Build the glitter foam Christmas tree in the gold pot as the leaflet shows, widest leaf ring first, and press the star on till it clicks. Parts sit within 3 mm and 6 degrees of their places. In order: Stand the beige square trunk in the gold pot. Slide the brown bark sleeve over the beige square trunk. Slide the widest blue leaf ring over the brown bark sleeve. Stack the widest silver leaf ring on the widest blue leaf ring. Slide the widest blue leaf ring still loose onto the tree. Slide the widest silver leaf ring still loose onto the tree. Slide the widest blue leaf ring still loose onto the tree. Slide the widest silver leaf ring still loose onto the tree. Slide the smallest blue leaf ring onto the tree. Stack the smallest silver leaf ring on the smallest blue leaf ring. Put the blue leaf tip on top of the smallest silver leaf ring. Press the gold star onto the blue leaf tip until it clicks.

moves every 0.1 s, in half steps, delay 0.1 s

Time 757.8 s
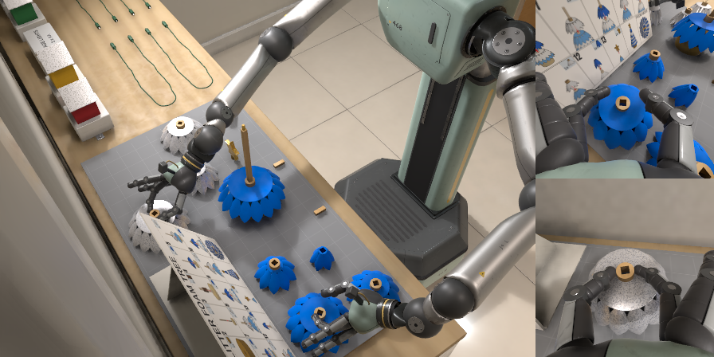C554 R413794444438550439429499571024t500479645i523603629m500520648r477603629e495750556 L517784371420550534539499592042t500531645i523397629m500471646r477399631e628728400

Rt500511495i500494505m500479490r500494505
R503498500t500513495i500494505m500479491r500494505
R503490500t500515494i500494505m500478491r500494505
R501478502500498500500t500515495i500494505r500494505
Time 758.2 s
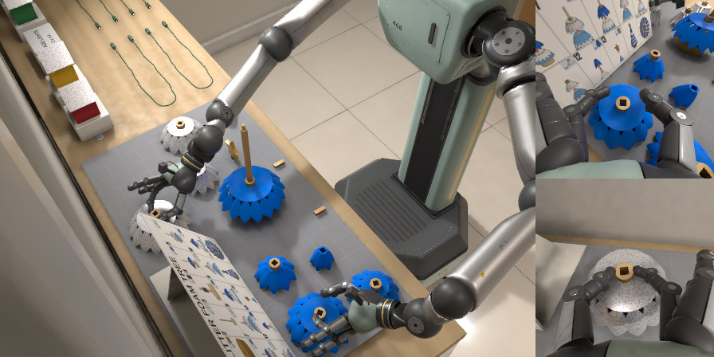C554 R413794443439550439429499571021t500479644i523597634m500518646r477597634e495750556 L517784371420550534539499592042t500531645i523397629m500471646r477399631e628728400

R502454506500490500500t500512496i500493505m500482493r500493505
R509434513500482500500t500507498i500493504m500489497r500493505e475478530
R520420528500474500500t500506498i500494504m500490497r500496503e468474552
R532414541500466500500i500493504r500497502e468474565
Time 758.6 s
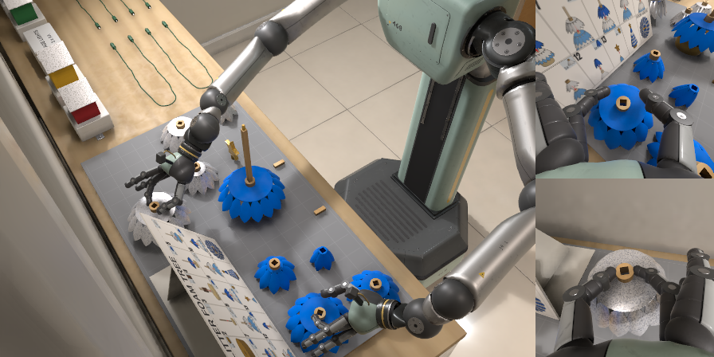C554 R415784444444550434423499564022t500479644i523588640m500519646r477589640e492748560 L517784370420550534539499592042t500531645i523397629m500471646r477399631e628728399

R540412553499462498500t500508498i500494503m500486496r500499500e469472571
R545414559499460498500t500510497i500496502m500484494
R548414561499460498500t500511496i500497501m500482493r500499500
R550414563500460500500t500513496i500497501m500480492r500496502
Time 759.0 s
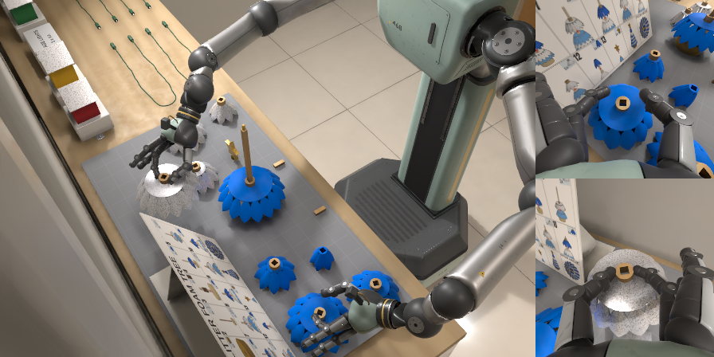C554 R424765455464550421409499541022t500479644i523582643m500519646r477587641e486743576 L517784371420550534539499592042t500531645i523397629m500471646r477399631e628728399

R547416560500458500500t500515495i500497501m500478491r500494503
R547416560500458497500i500497501r500494503
R547418560500460497500m500477490r500495502e482446533
R547418560500460500500r500496502
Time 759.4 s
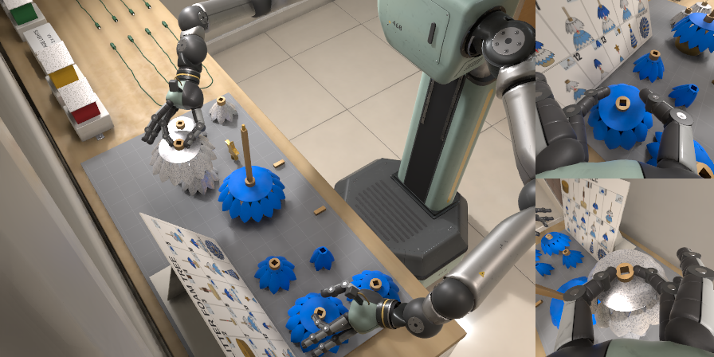C554 R435748467489550414401499513021t500480644i523578645m500519646r477581644e482735588 L517784371420550534539499592042t500531645i523397629m500471646r477399631e628728399

R550416560500460500500
R549416556499460498500
R549414556499460498500e485428513
R548414557502460499500e488406521
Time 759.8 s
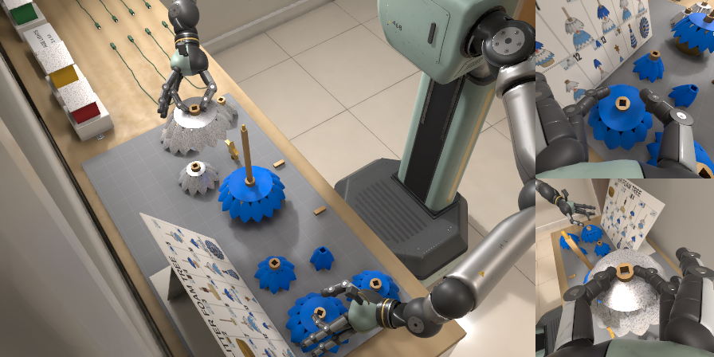C554 R446730479514550414401499484021t500480644i523578645m500519646r477578645e480724594 L517784371420550534539499592042t500531645i523397629m500471646r477399631e628728399

R545422556502462499500e487402516
R539428551499464498500e497410510
R527446535499474498500e497432500
R516464523500484500500e498456494
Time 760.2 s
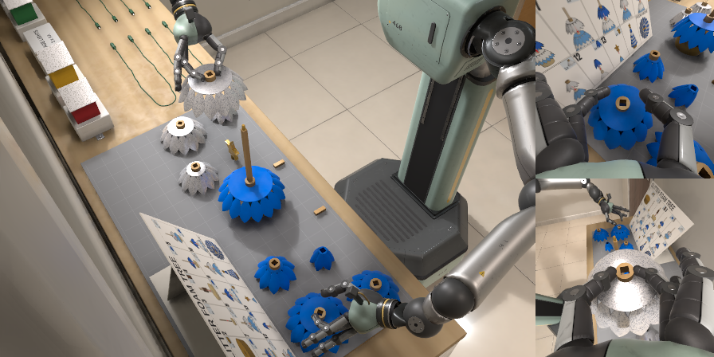C554 R456714490535550421409499459021t500480644i523578645m500519646r477578645e478705599 L517784371420550534539499592042t500531645i523397629m500471646r477399631e628728399

R511480512500492500500t500512495m500480492r500499500e499476496
R507488507500494500500t500507498m500487496e498482497
R506494505t500506498m500490497
hold
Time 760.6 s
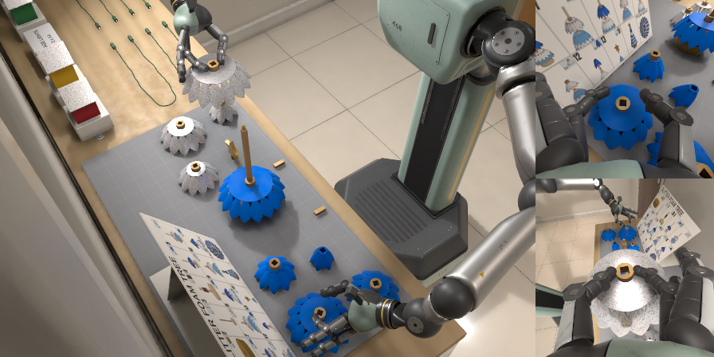C554 R458711492540550423411499453022t500480644i523578645m500519647r477577645e478699600 L517784371421550534539499592042t500531645i523397629m500471646r477399631e628728399

hold
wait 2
R509496489500502500500e498498494
R521496471e497496492
R535498448500504500500e496504481
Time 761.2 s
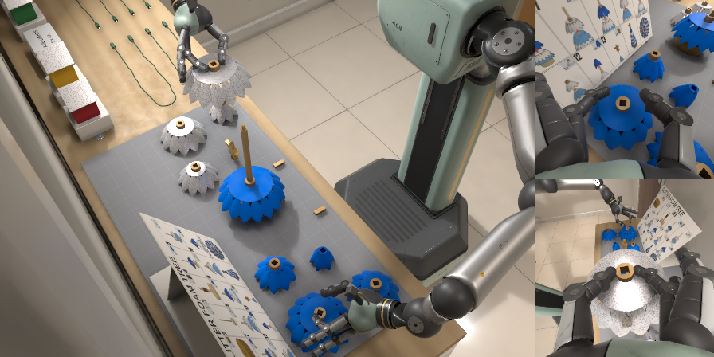C554 R458710491540550423411500454022t500480644i523578645m500519647r477577645e478698599 L517784371421550534539499592042t500531645i523397629m500471646r477399631e628728399

R543500430500506500500e494512467
R548508419e490522451
R550516418499504498500
R544524427
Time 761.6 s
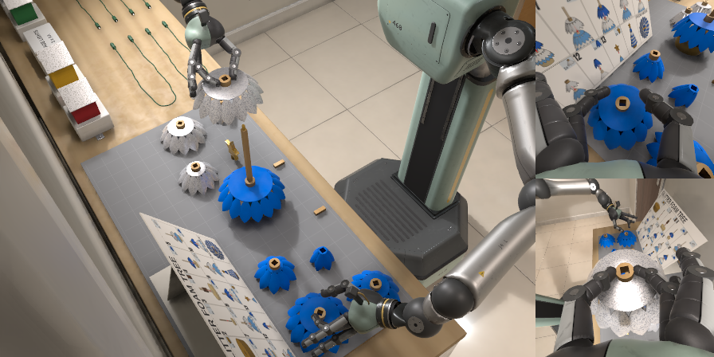C554 R466711476538551423410500456022t500480644i523578645m500519647r477577645e477700593 L517784371421550534539499592042t500531645i523397629m500471646r477399631e628728399

R536530440t500507498m500488496r500501500
R527534459498500501500t500506498m500489496
R517536476
R509538491
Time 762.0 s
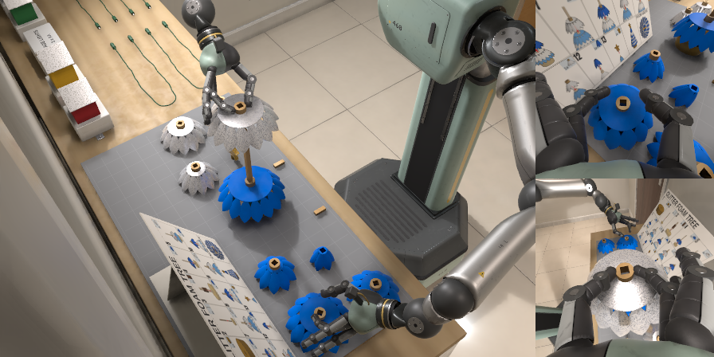C554 R474719461537550422410500457022t500479644i523578645m500519647r477578645e476707584 L517784370420550534539499592042t500531645i523397629m500471646r477399631e628728399

R503540500
R501536504
R501532504
R501526504
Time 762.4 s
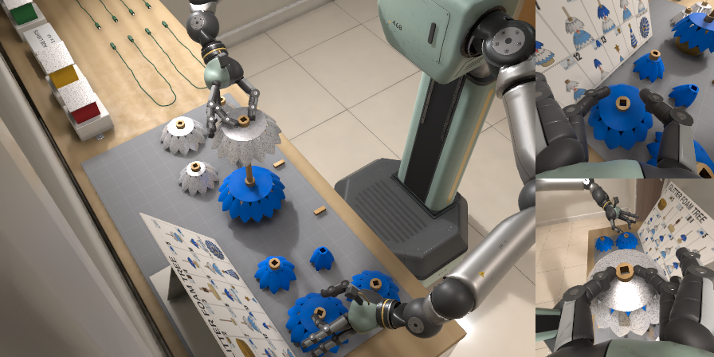C554 R475727460537550422410500457022t500479644i523578645m500519647r477578645e477712584 L517784371421550534539499592042t500531645i523397629m500471646r477399631e628728400

R500516503
R500506503
hold
hold
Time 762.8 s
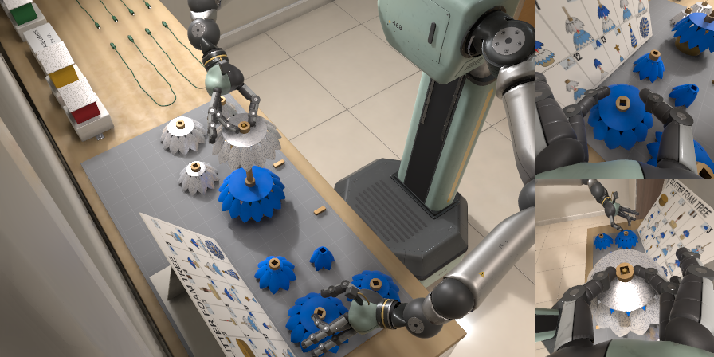C554 R475731460537550422410500457022t500479644i523578645m500519647r477578645e477713585 L517784371420550534539499592042t500531645i523397629m500471646r477399631e628728400

hold
R501498504
hold
R500498503
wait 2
R501500504
hold
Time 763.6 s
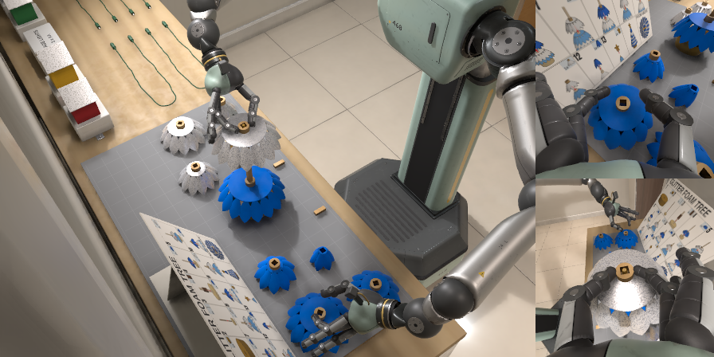C554 R475731460537550422410500457022t500479644i523578645m500519647r477578645e477713585 L517784371420550534539499592042t500531645i523397629m500471646r477399631e628728400

R501508504 L502504503
R501520504 L502512503
R499542506 L501524502
R497562507e502522506 L500532500
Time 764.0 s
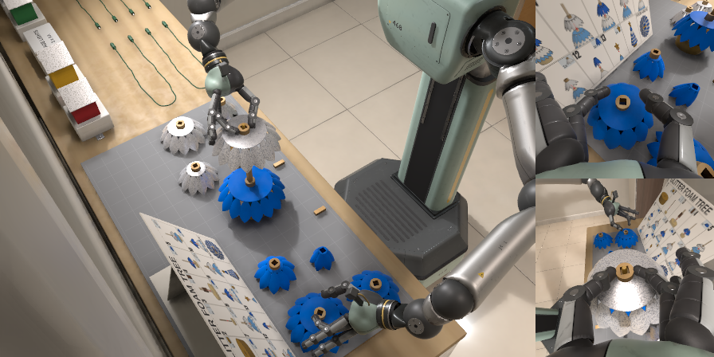C554 R474733461537550422410500457022t500479644i523578645m500519647r477578645e477714585 L517785371421550534539499592042t500531645i523397629m500471646r477399631e628729400

R499582506 L501532502
R502592506 L502528503t500499500m500501500r500498498
R503598505 L505520504t500495500m500505500
R504596502 L503510505t500492500m500508500
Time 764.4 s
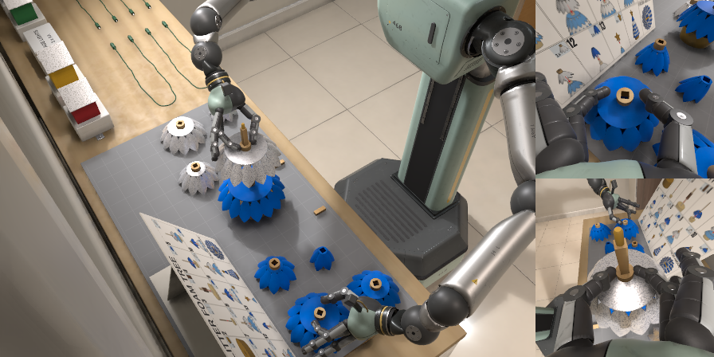C554 R474750461537550422410500457022t500479644i523578645m500519647r477578645e478722587 L517792370420550534539499592042t500531645i523397629m500471646r477399631e625731401

R506594501 Lt500489500m500511500r500498498
R503586500 L500498503t500488500m500511500
R500570500 Lt500498499m500503499r500498498
R500550500t500505499m500492498e504512492 Lt500496498i500503503m500508496r500500499
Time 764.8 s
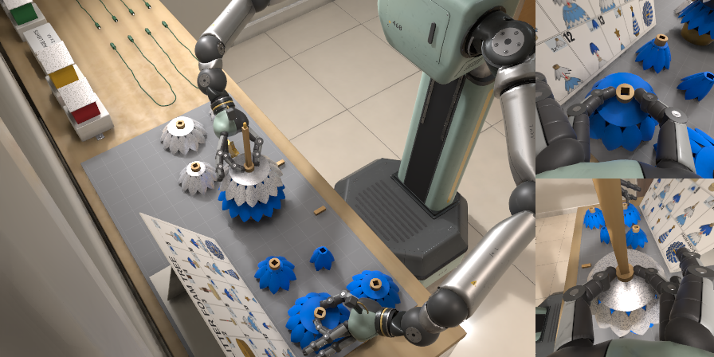C554 R475771461537550422410500457022t500479644i523578645m500519647r477578645e481731587 L518794370420550534539499592024t500522645i523397629m500480647r477400631e625732401

R501526502t500502499m500497499e501504494 Lt500493497i500506505m500514494r500504503
R500508503t500499500m500501500 Lt500495498i500506505m500509497r500506505
L502490503t500493498i500506505m500511497r500505504
R497498507t500499500m500501500 L501478504498502501500t500495498i500506505m500508497r500504503
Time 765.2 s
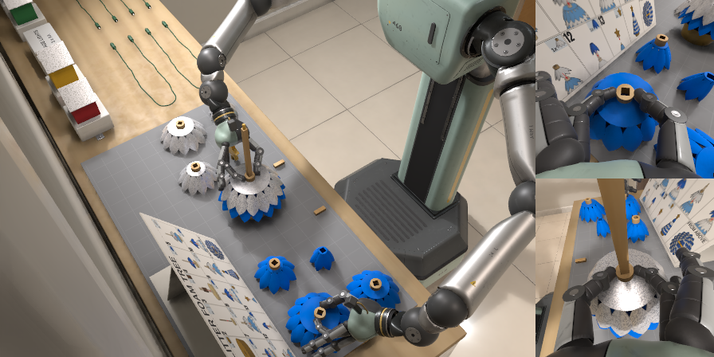C554 R475778461537550422410500457024t500478644i523578645m500520647r477578645e481733586 L518794370421550534539499592022t500522644i523403634m500481646r477407637e625732401

R491490519t500499500 L500456510498508501500i500506505e496474491
R483484532t500498500i500502499m500501500r500502499 L496436518500514500500i500506504r500503502
R473478551500504500500t500495500i500503499m500505500r500503499 L490420531500518500500i500504503m500508498
R463480565500508500500t500492500i500514493m500508500r500513493 L480412548500520500500t500494498i500503502m500509497
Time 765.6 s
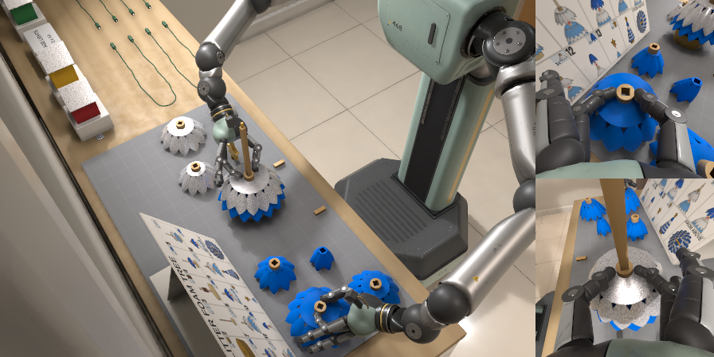C554 R473777464537550422410500457026t500477645i523578645m500521647r477578645e481732589 L517786372422550538544500590023t500522644i523409639m500482646r477410639e625727399

R452490574500514500500i500517491r500516490 L477412561500520500500t500495499i500503502m500508498r500501500
R444502577500520500500i500515490r500516489 L474414567500518500500i500501501r500501501
R438512578500524500500i500510492r500512491 L474416567500516500500t500494498i500501500m500509497r500503501
R432514580500526500500i500508494r500508494e516494564 L473416569500518500500t500493498r500504502
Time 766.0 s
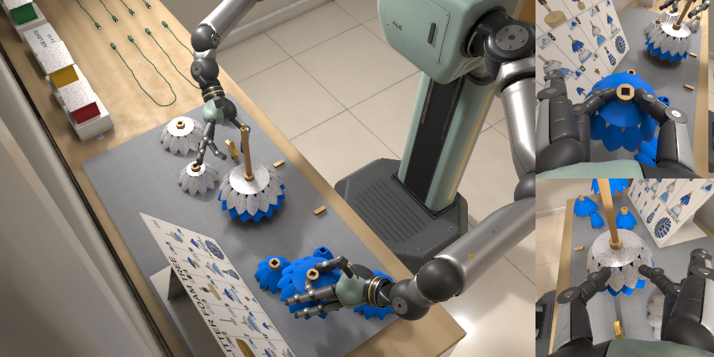C554 R460775481526551418405500469041t500470645i523595635m500529647r477596635e484731607 L512765386429550550558500582023t500522644i523411640m500482646r477412640e623719397

R434512579498526501500i500506495r500505496e518492560 L473418569500518500500i500499499r500503501
R435512581498526501500e522496558 L471416570500518500500r500504502
R435512581500528500500e520494552 L472416567500516500500i500495497r500505502
R432512580500528500500 L472418567501516502500
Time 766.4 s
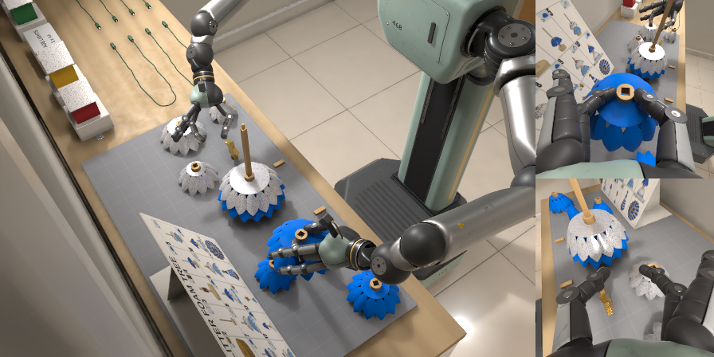C554 R447778496512550414401499486042t500469645i523602630m500529647r477602630e488729617 L507750398435550557566500575022t500522644i523416643m500482646r477416642e619715397

R432514578500528500500r500501499 L474418567501518502500r500504502e457458501
R433516575500528500500 L475418569500518500500e459446505
R436514572500526500500 L474416567500516500500e455448505
R442512571500524500500 L473416569502518499500e448442510
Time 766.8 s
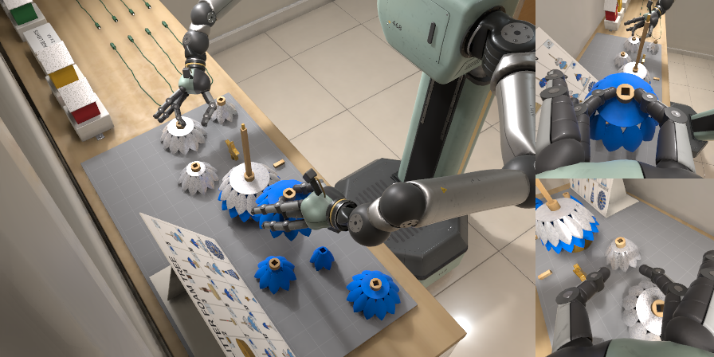C554 R432781513494551414400500507042t500469645i523602629m500529647r477601630e493728627 L501732413443550565575500566022t500522644i523412640m500482646r477421645e611706397

R458508555498518501500e510498517 L473422566502516499500e449442514
R474506536498512501500 L477426558500514500500e456440517
R489500515 L486448539501510502500
R501502504 L496472522501506502500
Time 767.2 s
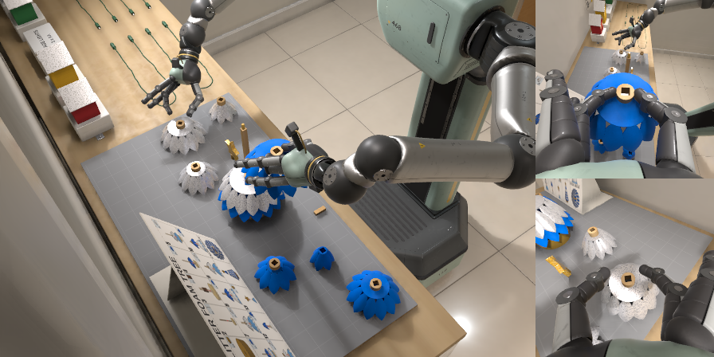C554 R422783526482550415402500520042t500469645i523602629m500529647r477601630e495726632 L495715427451550572583499556022t500522644i523411640m500482646r477422645e602694400

L501484512500504500500
L502488506
L501494504
hold
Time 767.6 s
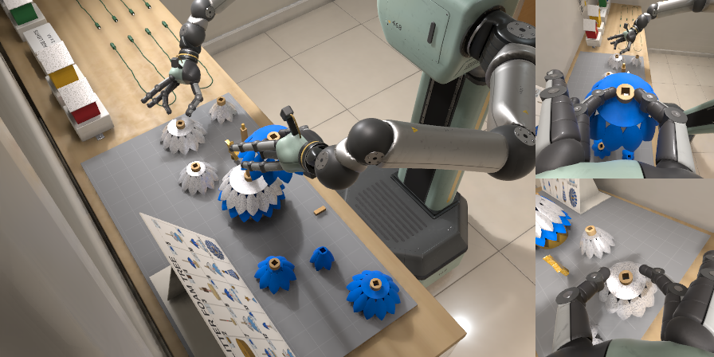C554 R421784526482550415402500521042t500469645i523602629m500529647r477601630e496726632 L494710431454550573584499554022t500522644i523411640m500482646r477422645e599691401

hold
hold
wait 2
R503498498 L506498498
hold
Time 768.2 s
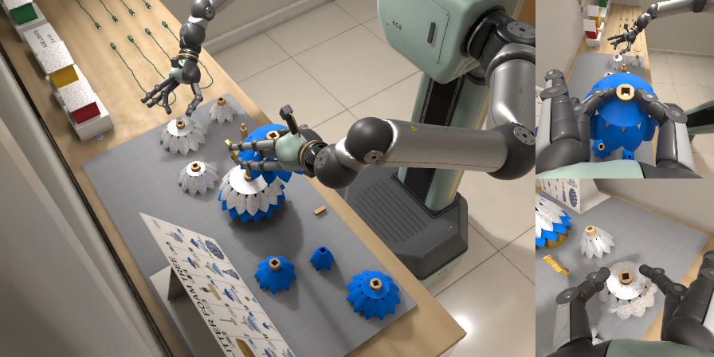C554 R421784526482550415402500521042t500469645i523602629m500529647r477601630e496726632 L494711431454550573584499554022t500522644i523411640m500482646r477422645e599691401

R503498498
hold
hold
L495498513
L486498529
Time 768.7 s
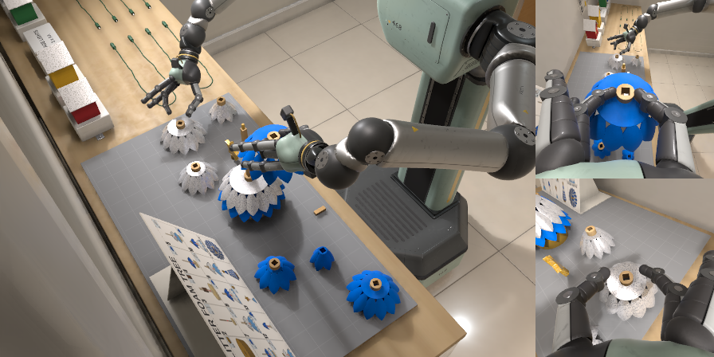C554 R422784526482550415402500521042t500469645i523602629m500529647r477601630e496727632 L494710431454550573584499554022t500522644i523411640m500482646r477422645e599691401

L471500552
L457500567
L452508574501502502500
L453516572
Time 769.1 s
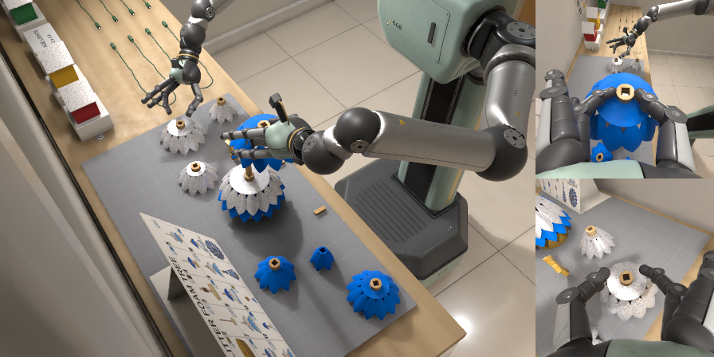C554 R422784526482550415402500521042t500469645i523602629m500529647r477601630e496727632 L486711443454550573585499553022t500522644i523411640m500482646r477422645e591694404

L459528566e463520514
L465534554
L478536535t500492498m500510497
L489536523t500493498m500509498
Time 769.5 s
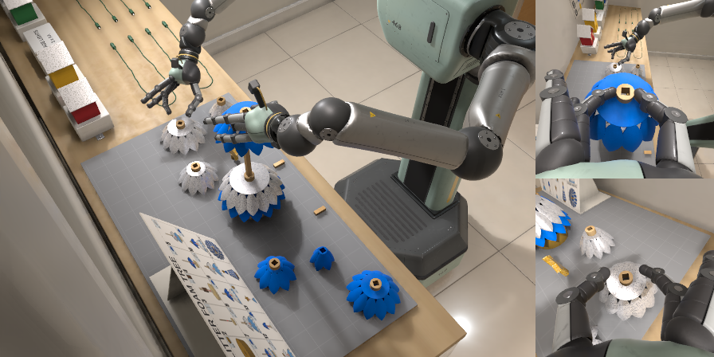C554 R421784526482550415402500521042t500469645i523602629m500529647r477601630e496727632 L477717456455550574585499553022t500522644i523411640m500482646r477422645e585699407

L499538508
L503538500
L504534499m500510497
L506532501
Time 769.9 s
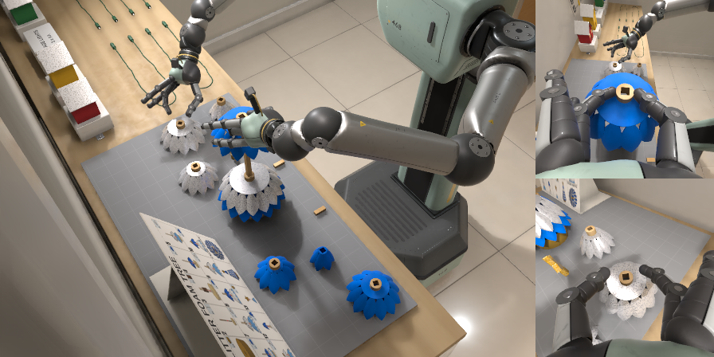C554 R422784526482550415402500521042t500469645i523602629m500529647r477601630e496727632 L476725458454549574585499553022t500521644i523411640m500481647r477422645e585703407

L504524499
L503514500
L503506500
hold
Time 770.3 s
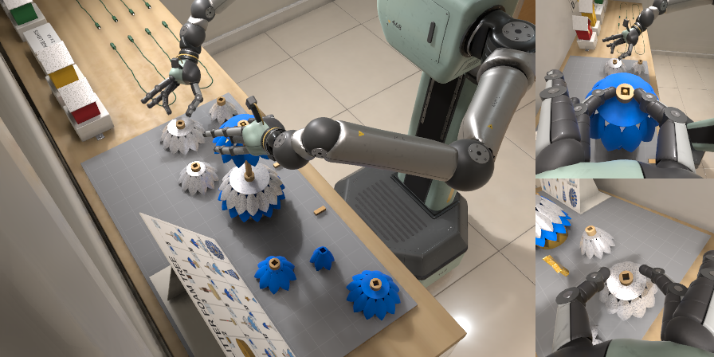C554 R422784526482550415402500521042t500469645i523602629m500529647r477601630e496727632 L476731458454549574585499553022t500521644i523411640m500481647r477422645e586706406

hold
R503504498 L503508498
R504512495 L505522497
R504522495 L505546497
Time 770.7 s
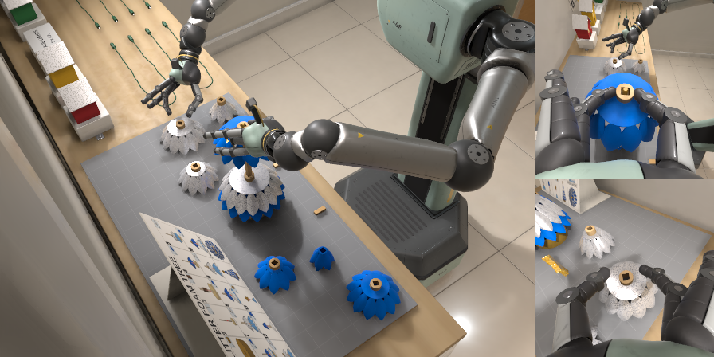C554 R422785526482550415402500521042t500469645i523602629m500529647r477601630e496727631 L476732458454549574585499553022t500521644i523411640m500481647r477422645e586707406

R501530494 L503568498
R501532494 L502586499e500536503
R503530493t500501501m500498500 L503598500e498540504
R503520498t500505501m500494500 L506602501e497546507
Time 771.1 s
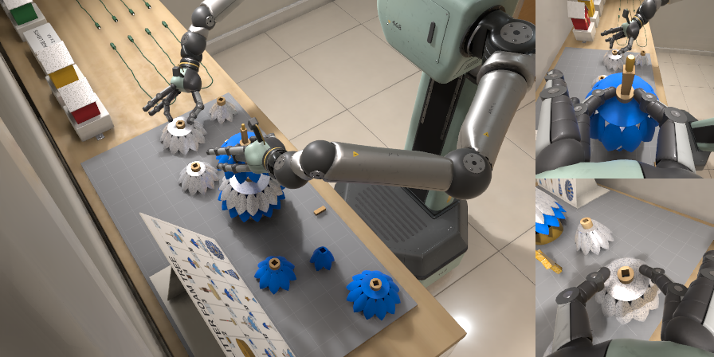C554 R421792524482550415402500521042t500469645i523602629m500529647r477601630e495730629 L476749458454549574585499553022t500521644i523411640m500481647r477422645e586713406

R503510500t500508500m500491500 L507598503e499542508
Rt500511500m500489500 L506582501e497534510
Rt500512500m500489500 L504566499t500495499m500507498
Rt500506500m500494500 L503542500t500498499m500503499
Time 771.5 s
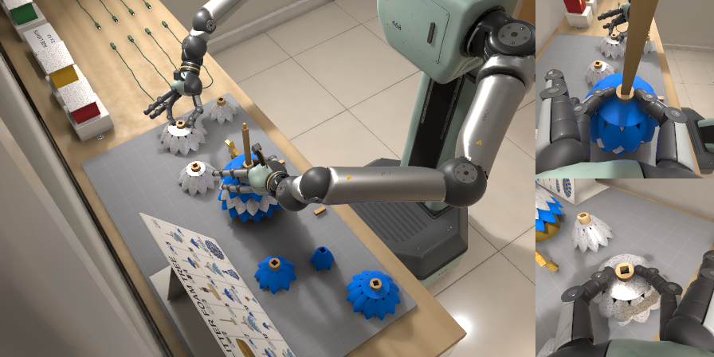C554 R421794524482550415402500521025t500477645i523602629m500520647r477601630e495732628 L476768458454549574585499553022t500521644i523411640m500481647r477422645e587722408

Rt500503498m500493497r500501499 L502518499t500501500m500499500
Rt500508496i500496504m500483493r500499501
Rt500514493i500494505m500476488r500495504 L503498498t500501500m500499500
R503490498t500516494i500494505m500476489r500493506 L511492487t500501500m500499500
